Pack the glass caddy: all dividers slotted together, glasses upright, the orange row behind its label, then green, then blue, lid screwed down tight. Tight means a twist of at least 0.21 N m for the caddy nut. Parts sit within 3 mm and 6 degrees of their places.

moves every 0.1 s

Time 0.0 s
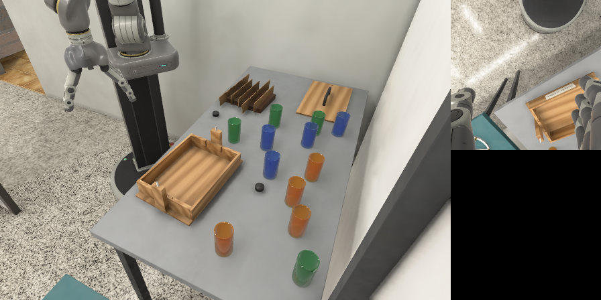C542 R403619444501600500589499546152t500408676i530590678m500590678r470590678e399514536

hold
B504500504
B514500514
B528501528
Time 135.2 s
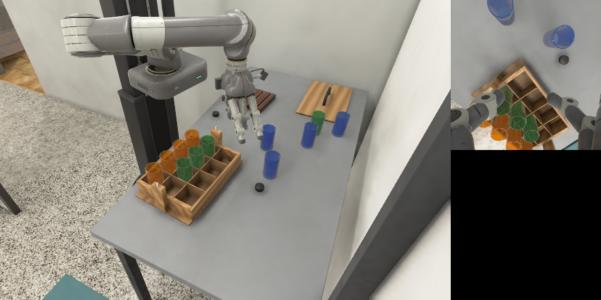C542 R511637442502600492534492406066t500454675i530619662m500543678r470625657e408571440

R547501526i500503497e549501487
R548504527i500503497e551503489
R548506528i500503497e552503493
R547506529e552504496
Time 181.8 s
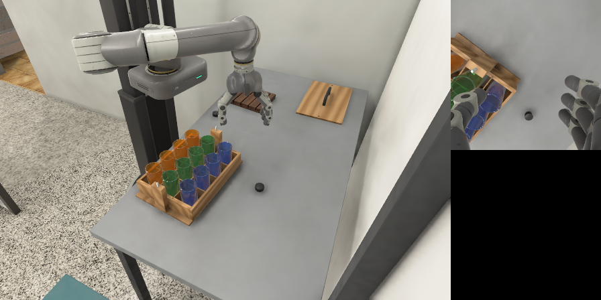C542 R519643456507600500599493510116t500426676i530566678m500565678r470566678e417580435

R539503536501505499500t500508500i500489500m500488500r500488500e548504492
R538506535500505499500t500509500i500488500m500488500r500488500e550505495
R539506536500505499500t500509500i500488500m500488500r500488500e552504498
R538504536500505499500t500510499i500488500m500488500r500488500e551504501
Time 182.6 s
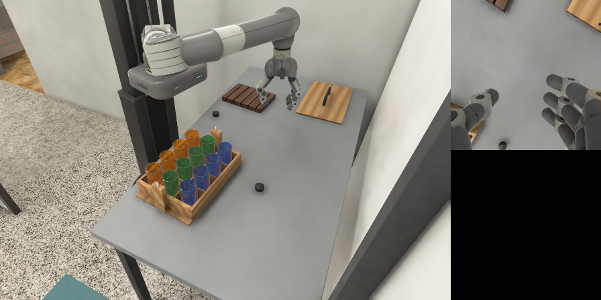C542 R552647488507600499599493492066t500447676i530537678m500536678r470537678e463582436

R539505536500505499500t500512500i500489500m500495500r500494500e549505517
R538504536500505499500t500512500i500495500m500495500r500495500e548506520
R537505537500505499500t500512500i500496500m500496500r500496500
R536505537500506498500t500512500
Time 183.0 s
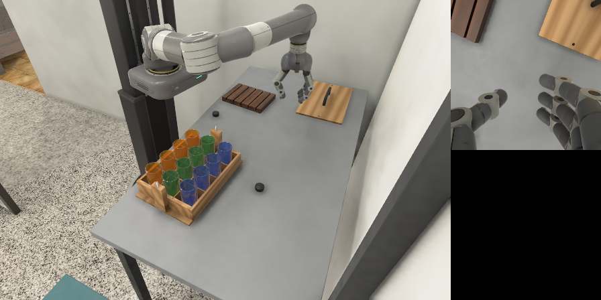C542 R569649504507600498598493484045t500460676i530528678m500529678r470529678e485584446

R536504536500506498500t500501500m500499500r500499500e540505526
R538504534501505499500t500506498i500496499m500496499r500496499e540508529
R541505532500505499500t500504500i500500499m500499500r500499500e539506533
R540505534500506499500t500505500i500501500e537505536
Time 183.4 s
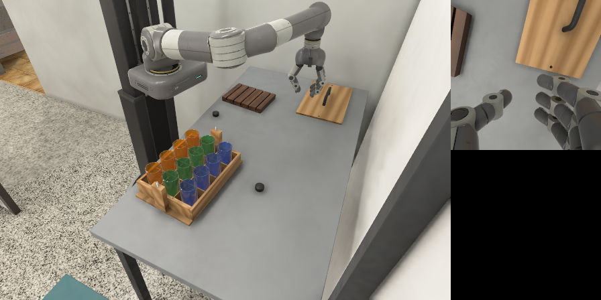C542 R586651519507600497597492476035t500467675i530525678m500525678r470525678e504586460

R537505536500505499500t500504500m500501500e534506537
R537506535500505498500t500504499i500498500m500498499r500498499e532507539
R538506534500506498500t500510497i500494498m500495498r500495498e529507541
R537510534500506499500t500501500i500501500m500501500r500501500e527508544
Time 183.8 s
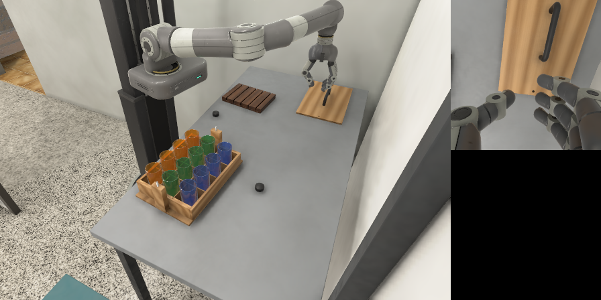C542 R603653535507600497594492467028t500473675i530524677m500524677r470524677e519588478

R536514534500505499500i500502501e526511547
R535519532500505498500t500496502e523517546
R532521528500505498500
R524520520500504498500
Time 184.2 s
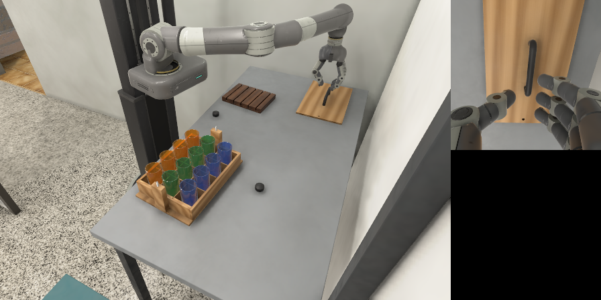C542 R618661549507600496591492459031t500472676i530526678m500526678r470526678e529594500

R516516513500503498500
R508508505
hold
hold
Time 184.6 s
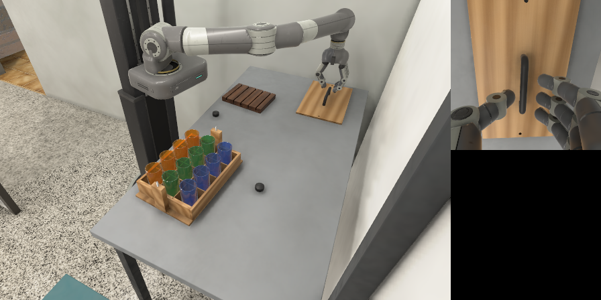C542 R622666553508600495590491457032t500471676i530526678m500526678r470526678e531597507

hold
R500509500
R500517501
R500518501
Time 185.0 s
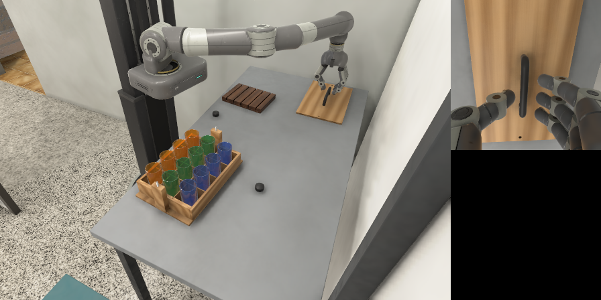C542 R622669553508600496590491457032t500471676i530526678m500526678r470526678e531599506

R500514501t500504500i500495500m500497501r500497501
R500508500t500505500m500496501r500496501
R500503500t500505500i500494500m500495500r500495500
Rt500505500i500494500m500494500r500494500
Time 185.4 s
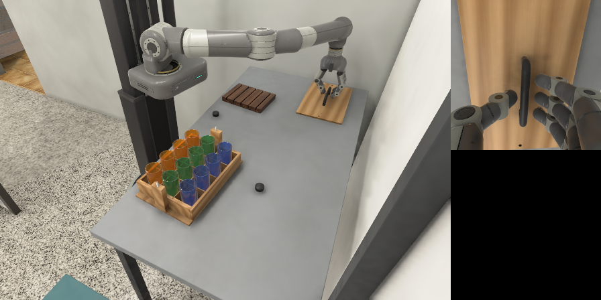C542 R622673553509600496590490457024t500475676i530522678m500523678r470523679e531601506

R500500500t500505500i500494500m500494500r500494500
R500501500t500505500i500494500m500494500r500494500
Rt500505500i500494500m500494500r500494500e500505499
Rt500501500i500494500m500494500r500494500
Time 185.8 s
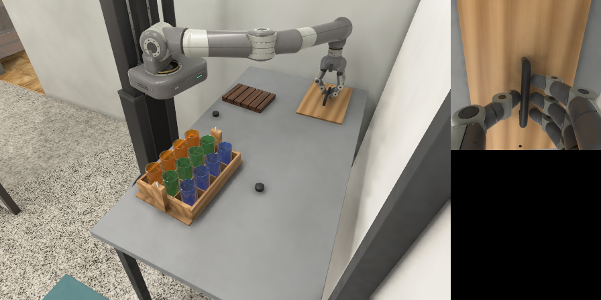C542 R622674554509600496590490457012t500480676i530515679m500516678r470516679e531602506

R499500499t500499500i500499500m500494500r500494500
Rt500506498i500496498m500497498r500497498
Rt500516494i500492497m500494497r500494497
R500498500t500525489i500488495m500490495r500490495
